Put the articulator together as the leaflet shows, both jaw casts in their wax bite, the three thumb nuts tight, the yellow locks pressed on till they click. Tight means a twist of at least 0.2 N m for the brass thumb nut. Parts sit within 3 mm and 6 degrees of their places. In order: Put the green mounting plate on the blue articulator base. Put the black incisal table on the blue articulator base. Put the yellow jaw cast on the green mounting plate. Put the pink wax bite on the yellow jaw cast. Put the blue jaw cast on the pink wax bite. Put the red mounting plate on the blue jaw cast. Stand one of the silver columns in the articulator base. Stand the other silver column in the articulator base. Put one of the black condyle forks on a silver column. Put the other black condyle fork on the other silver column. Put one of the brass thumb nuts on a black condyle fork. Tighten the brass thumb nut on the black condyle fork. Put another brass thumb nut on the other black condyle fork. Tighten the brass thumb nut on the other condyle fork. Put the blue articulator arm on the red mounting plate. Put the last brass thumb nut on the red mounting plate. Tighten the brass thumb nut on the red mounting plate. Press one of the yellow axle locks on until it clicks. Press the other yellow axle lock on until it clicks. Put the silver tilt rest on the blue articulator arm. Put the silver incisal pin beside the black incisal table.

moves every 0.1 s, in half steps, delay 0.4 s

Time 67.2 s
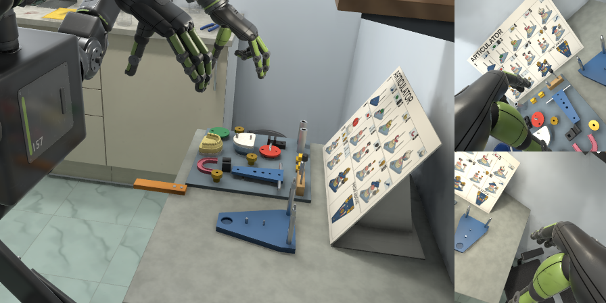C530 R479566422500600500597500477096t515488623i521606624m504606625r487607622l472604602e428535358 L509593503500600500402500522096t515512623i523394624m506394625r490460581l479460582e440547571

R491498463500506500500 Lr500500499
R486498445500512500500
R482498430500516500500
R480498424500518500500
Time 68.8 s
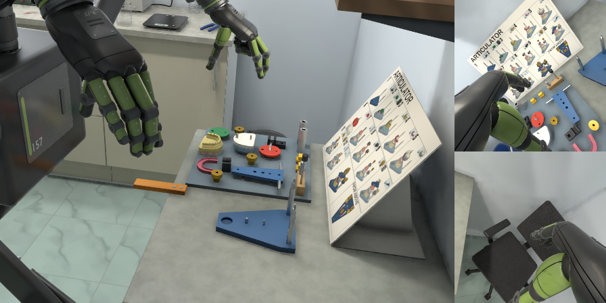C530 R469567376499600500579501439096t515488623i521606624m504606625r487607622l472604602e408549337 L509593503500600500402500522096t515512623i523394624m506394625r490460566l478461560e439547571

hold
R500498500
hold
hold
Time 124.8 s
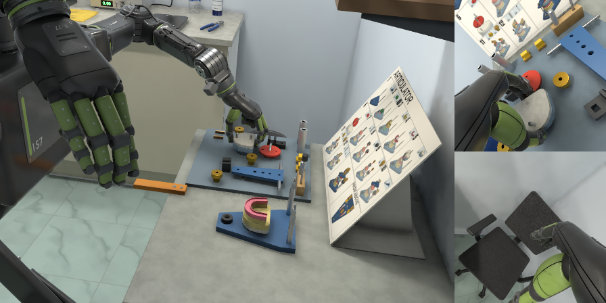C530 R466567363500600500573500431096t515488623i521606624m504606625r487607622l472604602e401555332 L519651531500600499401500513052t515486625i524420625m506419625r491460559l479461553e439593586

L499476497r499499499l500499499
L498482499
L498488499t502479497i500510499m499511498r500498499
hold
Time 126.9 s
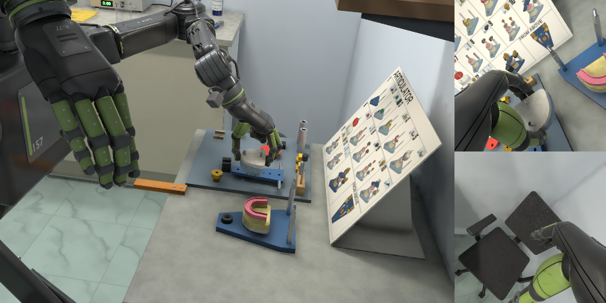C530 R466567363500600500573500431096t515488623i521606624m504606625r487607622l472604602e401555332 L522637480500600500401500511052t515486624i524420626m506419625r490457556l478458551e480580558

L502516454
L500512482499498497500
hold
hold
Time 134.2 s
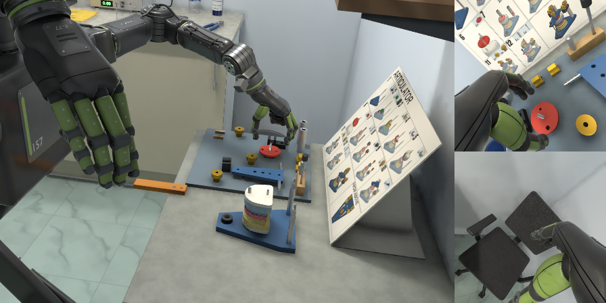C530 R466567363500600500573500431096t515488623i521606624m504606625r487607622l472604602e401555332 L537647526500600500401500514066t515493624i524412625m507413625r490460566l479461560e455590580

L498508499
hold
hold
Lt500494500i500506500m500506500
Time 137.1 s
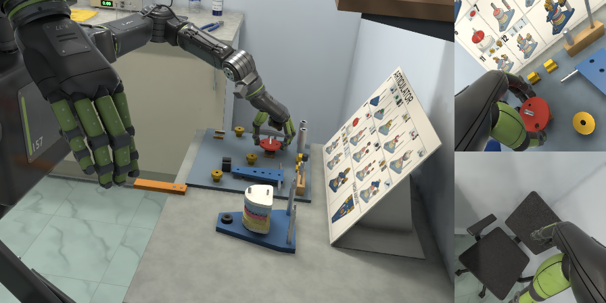C530 R466567363500600500573500431096t515488623i521606624m504606625r487607622l472604602e401555332 L537650526500600499401500514052t515487624i524421625m506421625r490458556l478458551e455590580

L489470433
L483470410
L482472398e556478460
L482472397
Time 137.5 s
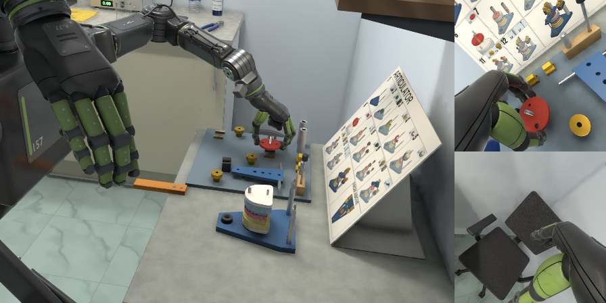C530 R466567363500600500573500431096t515488623i521606624m504606625r487607622l472604602e401555332 L536648524500600499401500514052t514487624i524421625m506421625r490458556l478458551e456590579

L482472398
L480472398
L482472398e560476433
L482470398e556472427
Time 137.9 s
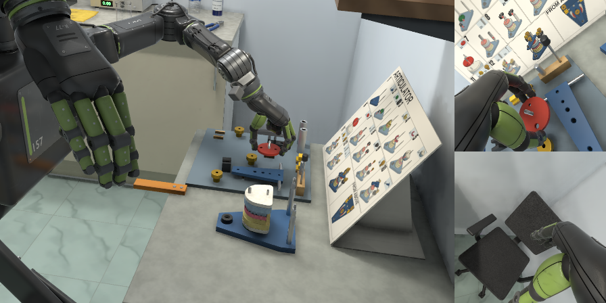C530 R466567363500600500573500431096t515488623i521606624m504606625r487607622l472604602e401555332 L533643504500600499401500514052t514487624i524421625m506421625r490458556l478458551e465587573

L481470400e551470420
L481472400
L481472400
L481478405
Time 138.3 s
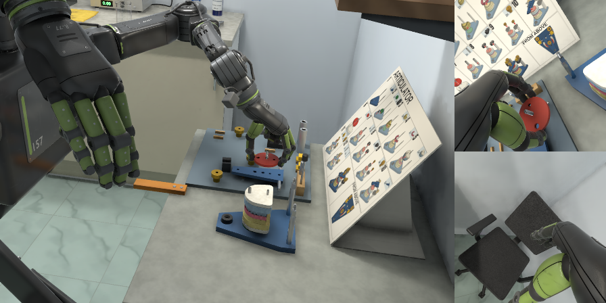C530 R466566363500600500573500431096t515488623i521606624m504606625r487607622l472604602e401555332 L529637481500600499401500514052t514487624i524421625m506421625r490458556l478458551e479582560

L486496427
L491512454
L495510482
L496502498
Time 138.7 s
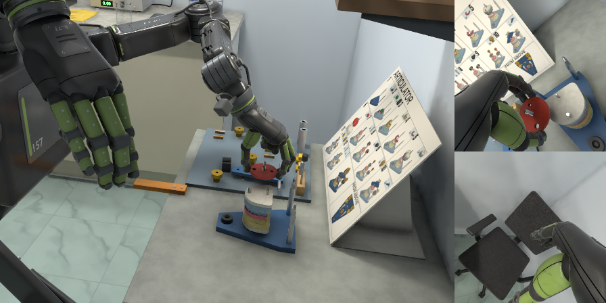C530 R466567363500600500573500431096t515488623i521606624m504606625r487607622l472604602e401555332 L525631459500600499401500514052t514487624i524421625m506421625r490458556l478458551e489576542

hold
hold
Lt502482497m501509498r500499499l500500499
hold
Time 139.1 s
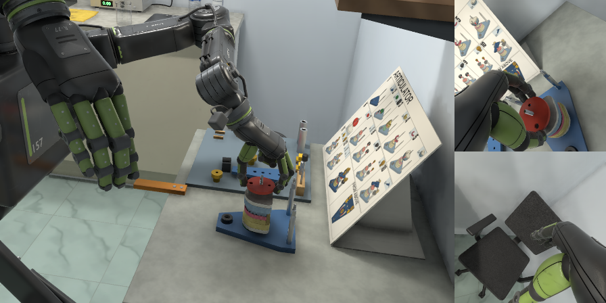C530 R466567363500600500573500431096t515488623i521606624m504606625r487607622l472604602e401555332 L524632450500600499401500514052t514487624i524421625m506421625r490458556l478458551e493576530

L500498504
hold
hold
L498498504
hold
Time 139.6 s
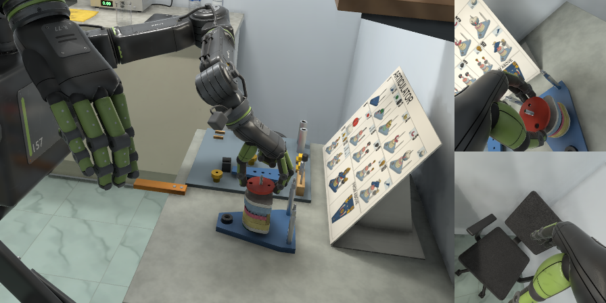C530 R466567363500600500573500431096t515488623i521606624m504606625r487607622l472604602e401555332 L524633450500600499401500514052t515487624i524421625m507421625r490457556l478458551e493576531

hold
Le499492497
L496502503501500498500
L496502503
L497504501
L499504502
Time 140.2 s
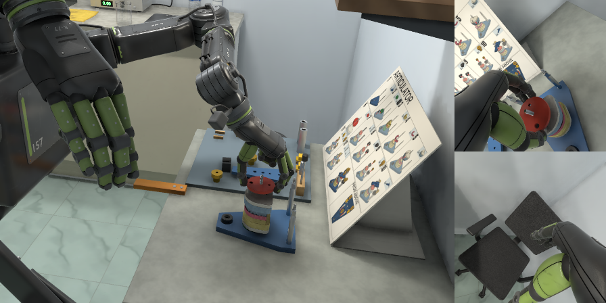C530 R466567363500600500573500431096t515488623i521606624m504606625r487607622l472604602e401555332 L524633450500600499401500514052t515487624i524421625m507421625r490457555l478458551e493577531

L499506502500502500500
L498506504
L498508504500500500500
L499510502
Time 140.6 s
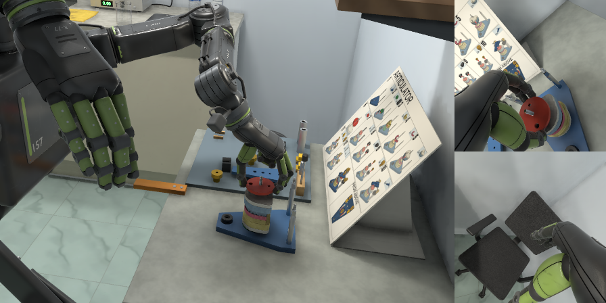C530 R466567363500600500573500431096t515488623i521606624m504606625r487607622l472604602e401555332 L524634450500600499401500514052t515487624i524421625m507421625r490457555l478458551e493576531

L499508502
L499504502
hold
hold
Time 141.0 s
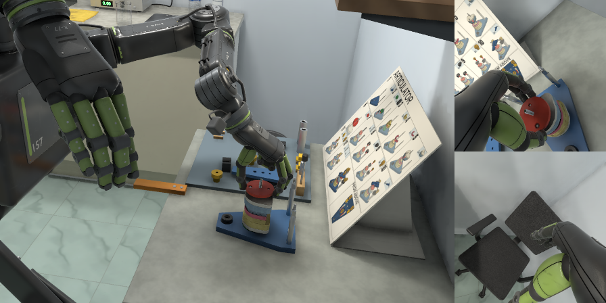C530 R466567363500600500573500431096t515488623i521606624m504606625r487607622l472604602e401555332 L524635450500600500401500514052t515487624i524421625m507421625r490457555l478458551e493577531

Lt501486499i499507500m500507499
Lt500495500i500502500m500502500
Lt500501500i500499500m500499500
Lt500503500i500497500m500497500
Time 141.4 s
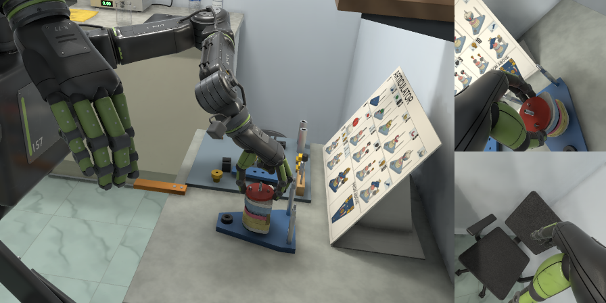C530 R466567363500600500573500431096t515488623i521606624m504606625r487607622l472604602e401555332 L524637450500600500401500514052t515487624i524421625m507421625r490457555l478458551e494578531

Lt500505500i500495500m500495500
Lt500506500i500493500m500493500r500502504l501501504
Lt500503500m500495500r500501503l500501503
Lr500502506l501502505
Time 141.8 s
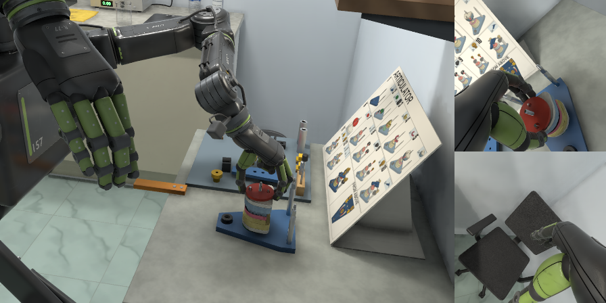C530 R466567363500600500573500431096t515488623i521606624m504606625r487607622l472604602e401555332 L524637450500600500401500514055t515489624i524420626m507419625r490457555l478458551e494578531

Lr500501504l500501503
hold
Lr500500502l500500502
Lr500500502
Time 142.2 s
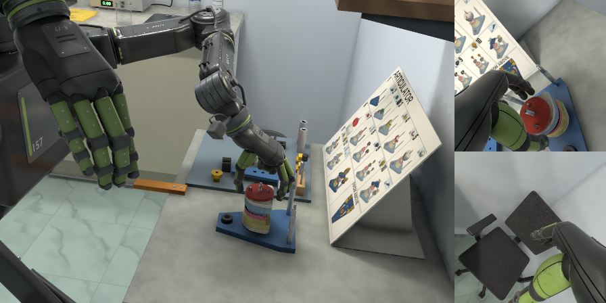C530 R466567363500600500573500431096t515488623i521606624m504606625r487607622l472604602e401555332 L524637450500600500401500514067t515494624i524413626m507413625r490458559l478460554e494578531

Lr500500502l501500502
Lr500500502
L498496504r500500502l500500502
L496486503l500500501
L496472503
L498448504
L503430512t500494500i500505500m499506500
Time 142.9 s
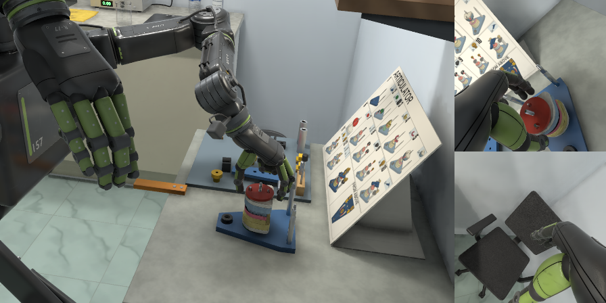C530 R466567363500600500573500431096t515488623i521606624m504606625r487607622l472604602e401555332 L524637450500600500401500514067t515494624i524413626m507412625r490460565l479461558e494578531

L516444545t500488500i500511500m499512500e481476540
L531472581t500488500i500511500m500512500e473494567
L539496600499498502500t500489500i500512500m500512500e468514582
L540512603t500491500i500506500m500505500e466522577
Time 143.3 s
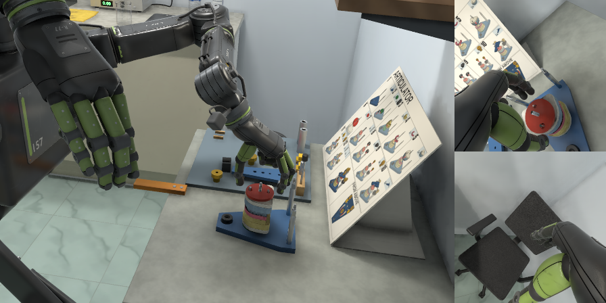C530 R466567363500600500573500431096t515488623i521606624m504606625r487607622l472604602e401555332 L524631451500600500401500514067t515494624i524413626m507412625r490460566l478461559e493575531

L541518601t500498500i500505500m500504500e464524572
L540518598t500497500e462524566
L540518598t500498499i499503499m500503499e461524559
L539518600501498498500t500498500i500501500m500501500e463526551
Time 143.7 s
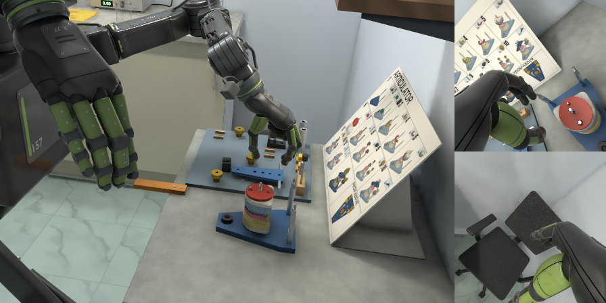C530 R466567363500600500573500431096t515488623i521606624m504606625r487607622l472604602e401555332 L530623465500600500401500514041t515481624i524425626m506426626r490460566l478461559e487573544

L539518600e463522547
L539516600e463514540
L539518600500498500500
L540516598
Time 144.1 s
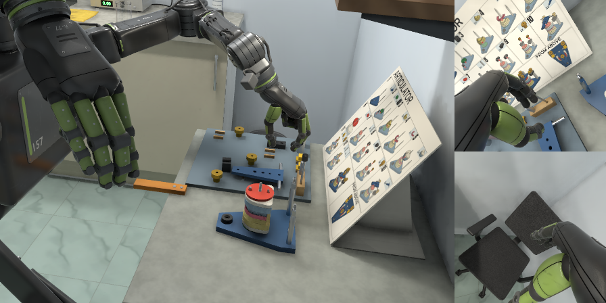C530 R466567363500600500573500431096t515488623i521606624m504606625r487607622l472604602e401555332 L539628487500600499401500513031t515476624i524431625m506430625r490460566l478461559e479579559

L538516598
L536516592
L529512575
L521506554
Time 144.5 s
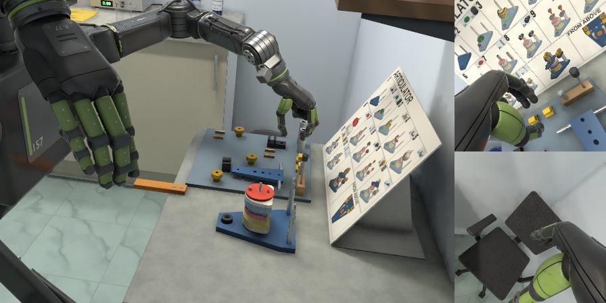C530 R466567363500600500573500431096t515488623i521606624m504606625r487607622l472604602e401555332 L549632510500600500401500512030t515476624i524431626m506431626r490460566l478461559e471583568

L509502528
hold
hold
hold
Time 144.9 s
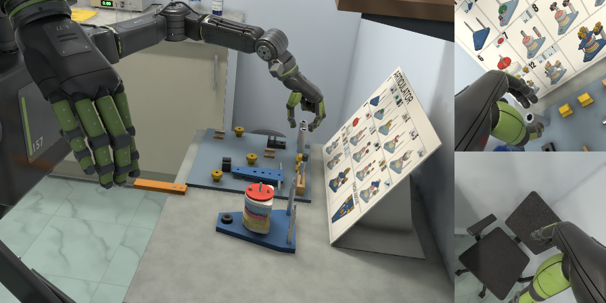C530 R466567363500600500573500431096t515488623i521606624m504606625r487607622l472604602e401555332 L557636530500600500401500512030t515476624i524431626m506431626r490460566l478461559e467586572

hold
hold
L499498497
L497496496
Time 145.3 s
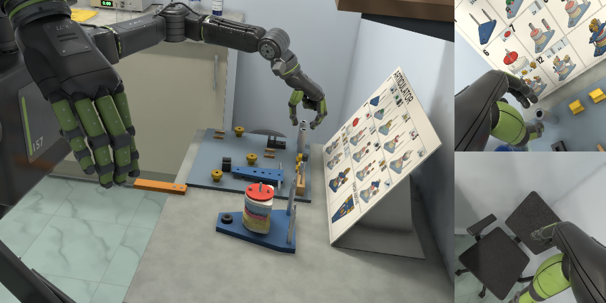C530 R466567363500600500573500431096t515488623i521606624m504606625r487607622l472604602e401555332 L558637533500600500401500512030t515476624i524431626m506431626r490460566l478461559e467587572

L497496496
hold
hold
L497514501
L497530501498498499500
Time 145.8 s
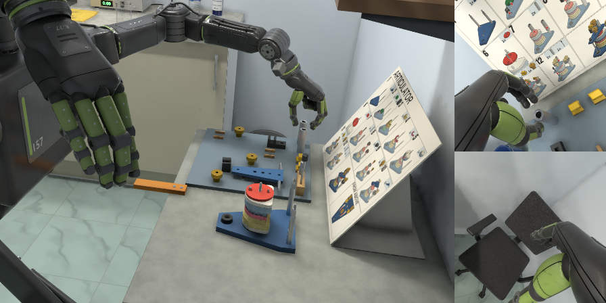C530 R466567363500600500573500431096t515488623i521606624m504606625r487607622l472604602e401555332 L558637533500600500401500512030t515476624i524431626m506431626r490460566l478461559e467587572

L497532501
L498522499500500500500
L496510498
Le501492498
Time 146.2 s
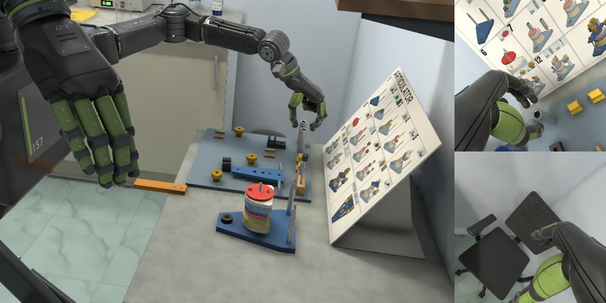C530 R466567363500600500573500431096t515488623i521606624m504606625r487607622l472604602e401555332 L558639533500600500401500512030t515476624i524431626m506431626r490460566l478461559e467587572

hold
L498496499t500494500i500507500m500506500
Lt500495500i500506500m500504500
Lt500494499i499504499m500503499r500500499l500500499
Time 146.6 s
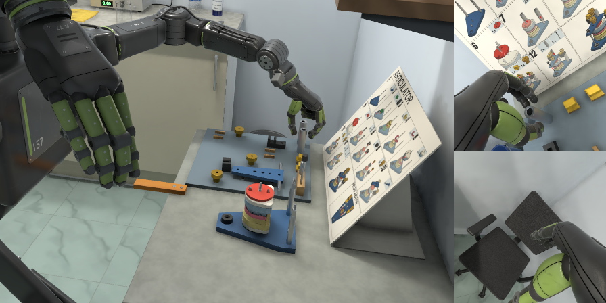C530 R466567363500600500573500431096t515488623i521606624m504606625r487607622l472604602e401555332 L558644533500600500401500511030t515476624i524431626m506431626r490460566l478461559e467589572

Lt500496500i499506500m500505500r500501500l501500500
Li500505500m500505500r500500501
Lt499497500i500505500m500505500r500500501l500500501
Lt500498499i500502499m500501499
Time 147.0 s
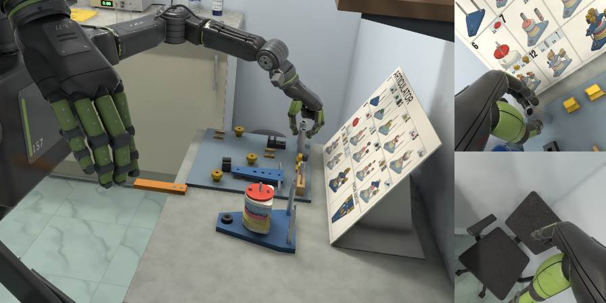C530 R466566363500600500573500431096t515488623i521606624m504606625r487607622l472604602e402556333 L558644533500600500401500511021t515471624i524436626m506435626r490460566l478461559e467588572

Lt501493498i499503499m500502499r500500498l500500499
Lt501488496i499504498m500504498r500500497l501500497
Lt501488496i499505498m500505498r500500497
Li499506498m500506498r500500497l501500497
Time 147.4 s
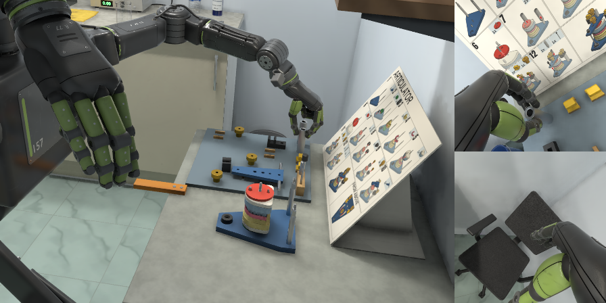C530 R466567363500600500573500431096t515488623i521606624m504606625r487607622l472604602e402556333 L558644533500600500401500511015t515469625i524440626m506439626r490460566l479461560e467588572

Lt501490497i499507498r500500497
Lr500500497l500500498
L498492499r500500497l500500498
L498488499
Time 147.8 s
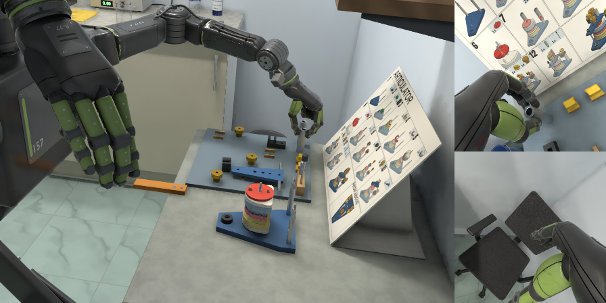C530 R466567363500600500573500431096t515488623i521606624m504606625r487607622l472604602e402556333 L558644533500600500401500511013t515467624i524440625m506439625r490460563l479461557e467588572

L498482499t501489497r500499497l500499498
L498478499
L497478501
L497484501i499506498r499499499l500499498
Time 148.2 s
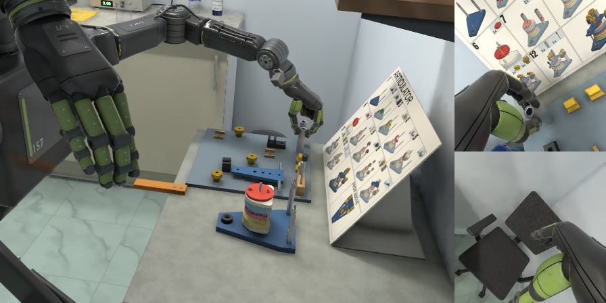C530 R466567363500600500573500431096t515488623i521606624m504606625r487607622l472604602e402556333 L558643533500600500401500511013t515467624i524441625m506439625r490460560l479460554e467588572

L498490499
hold
Lr500499499
hold
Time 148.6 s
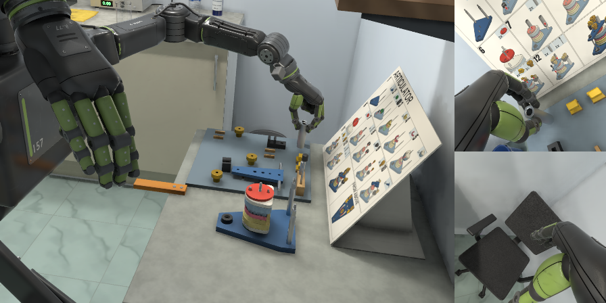C530 R466567363500600500573500431096t515488623i521606624m504606625r487607622l472604602e402556333 L558639533500600500401500511013t515467624i524441625m506439625r490459557l479459552e467587572

L498492499
L496474498
L495452496
L494428484
L491412467
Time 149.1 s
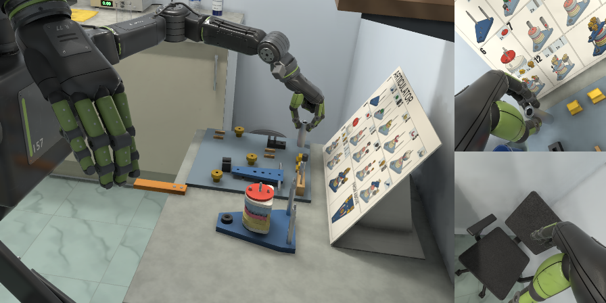C530 R466567363500600500573500431096t515488623i521606624m504606625r487607622l472604602e402556333 L558639533500600500401500511013t515467624i524441625m506439625r490458556l478459551e467587572

L487418443
L483434423
L481456409e527470471
L478476401e529472467
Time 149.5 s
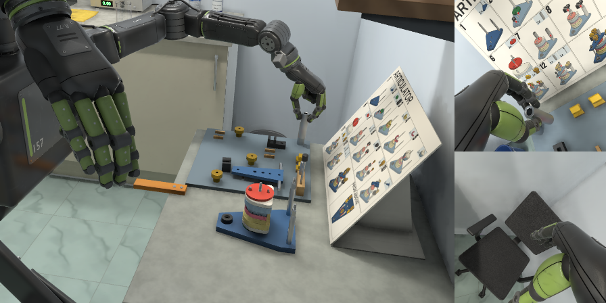C530 R466567363500600500573500431096t515488623i521606624m504606625r487607622l472604602e402556333 L558629531500600499401500511013t515467624i524441625m507439625r490458556l478459551e467584572

L479490399e531476462
L479496399
L478496397
L478496397
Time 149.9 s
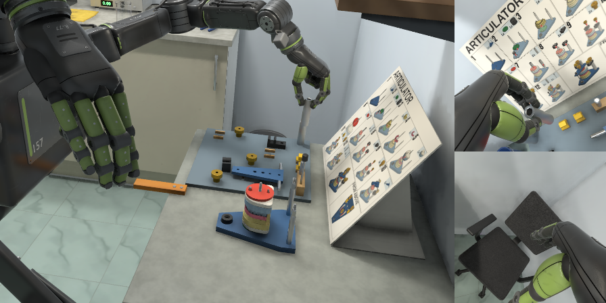C530 R466567363500600500573500431096t515488623i521606624m504606625r487607622l472604602e401555332 L555615516500600500401500511012t515467624i524441625m507439625r490458556l478459551e472578566

L479496399501500498500t502489497m499506497r500499500
L477496399e532478436
L477498399
L477496399
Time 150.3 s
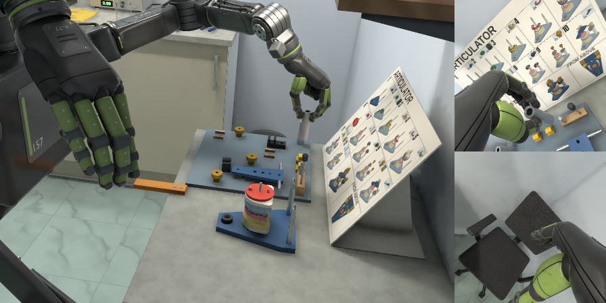C530 R466567363500600500573500431096t515488623i521606624m504606625r487607622l472604602e401555332 L551614493500600500401500511012t515467624i524441625m507439625r490458556l478459551e480574557

L480496398
L479496399e522486415
L478500401499500497500e517486413
L480502407e513492416
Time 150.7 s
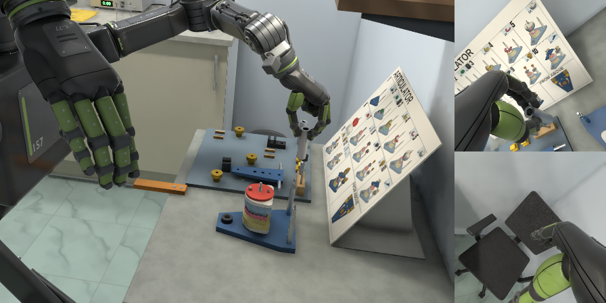C530 R466567363500600500573500431096t515488623i521606624m504606625r487607622l472604602e401555332 L546614470501600500401501511012t516467624i524441625m506440625r490457556l478459551e487570542

L484512431
L490520460
L495516487
hold
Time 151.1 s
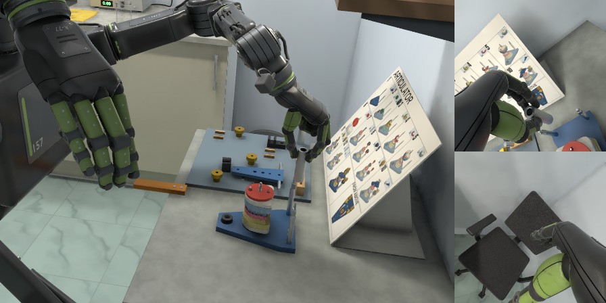C530 R466567363500600500573500431096t515488623i521606624m504606625r487607622l472604602e401555332 L542614447501600500401501511012t516467624i524441625m506440625r490457556l478459551e492567523

L498498504
hold
hold
hold
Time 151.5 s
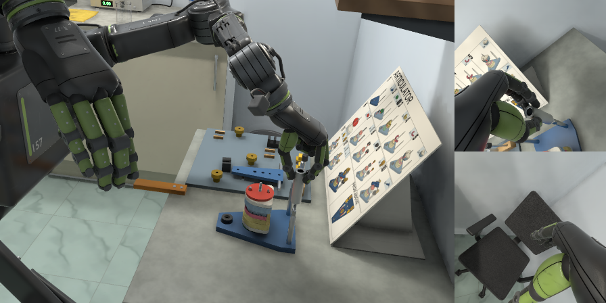C530 R466567362500600500573500431096t515488623i521606624m504606625r487607622l472604602e401555332 L540617436502600500401502511012t516467624i524441625m506440625r490457556l478459551e494568514

L497498505
hold
hold
hold
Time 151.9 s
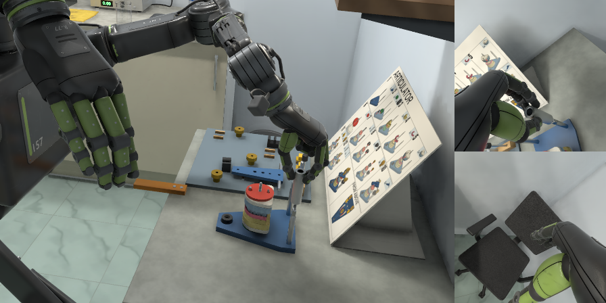C530 R466567363500600500573500431096t515488623i521606624m504606625r487607622l472604602e401555332 L540617436502600500401502511012t516467624i524441625m506440625r490457556l478459551e494568514

hold
L498498504
L498500504499500502500
L498502504
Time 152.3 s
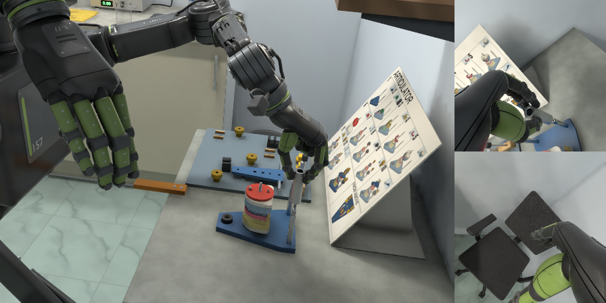C530 R466567363500600500573500431096t515488623i521606624m504606625r487607622l472604602e401555332 L540617436502600500401502511012t516467624i524441625m506440625r490457556l478459551e494568514

L498504504
L498506504t500489497i498507498m501504498
L499506502
L499504502
L499506502
L498508504
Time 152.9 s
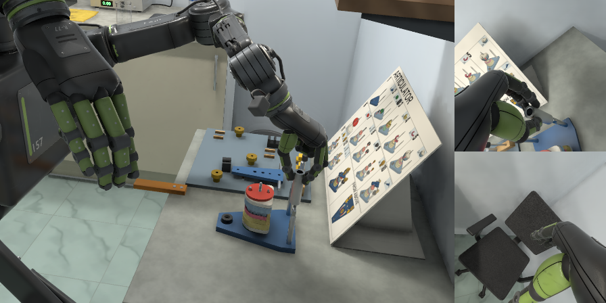C530 R466567363500600500573500431096t515488623i521606624m504606625r487607622l472604602e401555332 L540618436501600499401501511012t516467624i524441625m506440625r490457556l478459551e494569514

L498510504
L498510504
L499508502
L499508502
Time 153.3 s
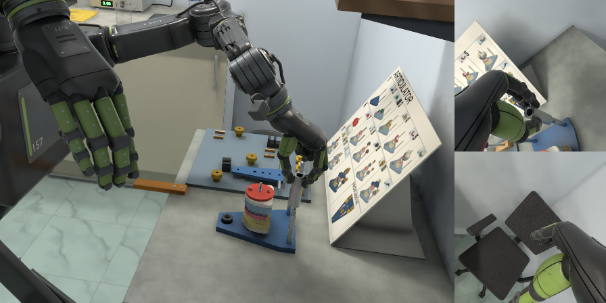C530 R466567363500600500573500431096t515488623i521606624m504606625r487607622l472604602e401555332 L540620436501600499401501511013t515468624i524441625m507439625r490457556l478459551e494570514

L497512501
L498516504
L501498503500500500500
L501494503
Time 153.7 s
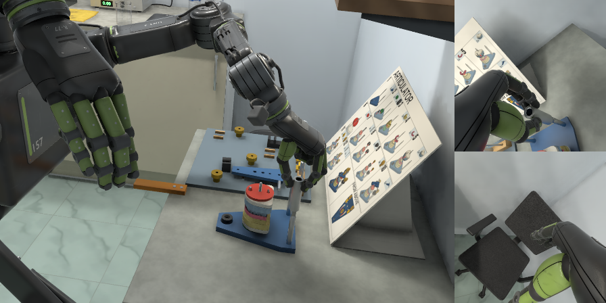C530 R466567363500600500573500431096t515488623i521606624m504606625r487607622l472604602e401555332 L540622436501600499401501511013t515468624i524441625m507439625r490457556l478459551e495571515

hold
hold
hold
hold
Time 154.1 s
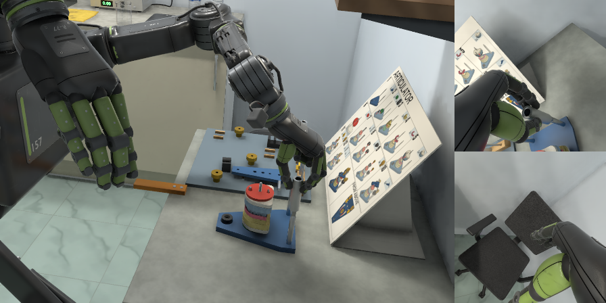C530 R466567363500600500573500431096t515488623i521606624m504606625r487607622l472604602e401555332 L540623437501600499401501511012t515468624i523442625m507439624r490457556l478459551e495572515

hold
L499500502499502502500
L497502501
L496506503500500500500t502488497i499505499m499505499
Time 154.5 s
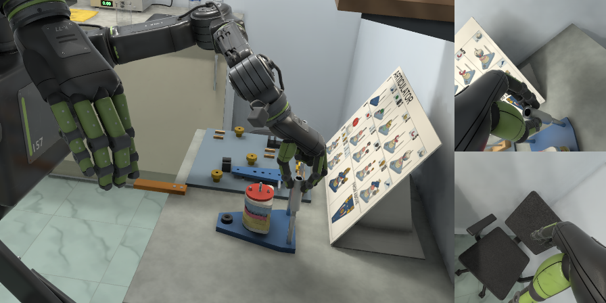C530 R466567363500600500573500431096t515488623i521606624m504606625r487607622l472604602e401555332 L540623436501600499401501511012t515468624i523442625m507439625r490457556l478459551e495571515

L496508503
L499508502
L499508502
L498510504
